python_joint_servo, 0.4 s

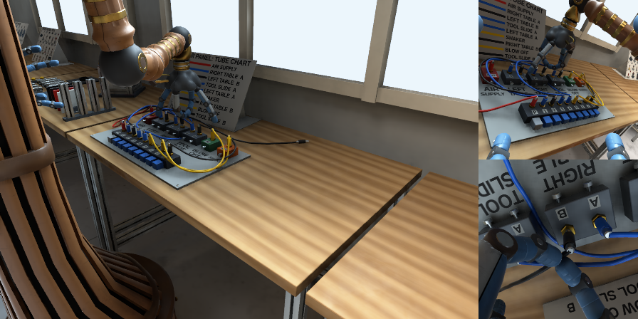R joints 11 5 -47 93 4 -97 11, 491 20 85, 0 0 -100, 90 44 0, 0, tips 0 -9 166, 120 0 175, 0 9 166, -121 0 175. L joints 13 -56 33 98 126 -90 34, 123 298 244, 84 -55 2, -19 -26 95, 195, tips 0 110 179, 110 0 179, 0 -109 179, -109 0 179. Torso joints 623. Camera -220 -1006 505, 63 64 -44, 72 -70 0
right.servo_j([0.189, 0.095, -0.819, 1.631, 0.068, -1.694, 0.185])
right.gripper.move(0.000)
right.move_thumb(0.000, -0.009, 0.166)
right.move_index(0.120, 0.000, 0.175)
right.move_middle(0.000, 0.009, 0.166)
right.move_ring(-0.121, 0.000, 0.175)
left.servo_j([0.227, -0.972, 0.576, 1.707, 2.196, -1.567, 0.585])
left.gripper.move(0.195)
left.move_thumb(0.000, 0.110, 0.179)
left.move_index(0.110, 0.000, 0.179)
left.move_middle(0.000, -0.109, 0.179)
left.move_ring(-0.109, 0.000, 0.179)
torso.move(0.623)

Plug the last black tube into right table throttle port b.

right.servo_j([0.186, 0.094, -0.820, 1.616, 0.067, -1.679, 0.187])
right.move_thumb(0.000, 0.003, 0.156)
right.move_index(0.116, 0.000, 0.176)
right.move_middle(0.000, -0.007, 0.153)
right.move_ring(-0.117, 0.000, 0.176)
left.move_middle(0.000, -0.110, 0.179)
left.move_ring(-0.110, 0.000, 0.179)
